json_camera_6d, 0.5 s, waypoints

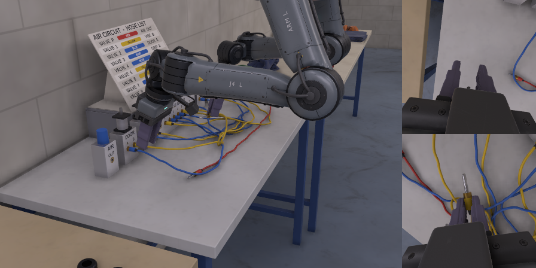R 41 -73 1490, -27 94 21, -48 -32 82, 12. L -137 16 1104, -28 82 50, 42 -36 83, 30. Base. Camera 625, -3 -92 -38
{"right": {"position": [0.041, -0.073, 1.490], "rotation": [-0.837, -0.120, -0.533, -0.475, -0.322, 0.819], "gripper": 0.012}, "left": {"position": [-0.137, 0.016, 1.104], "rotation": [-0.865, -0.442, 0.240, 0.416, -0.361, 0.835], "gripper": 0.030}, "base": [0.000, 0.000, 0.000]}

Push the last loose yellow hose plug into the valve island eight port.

{"right": {"position": [0.051, -0.124, 1.607], "rotation": [-0.942, -0.236, -0.239, -0.135, -0.385, 0.913], "gripper": 0.000}, "left": {"position": [-0.136, 0.016, 1.105], "rotation": [-0.865, -0.441, 0.240, 0.416, -0.361, 0.835], "gripper": 0.030}, "base": [0.000, 0.000, 0.000]}
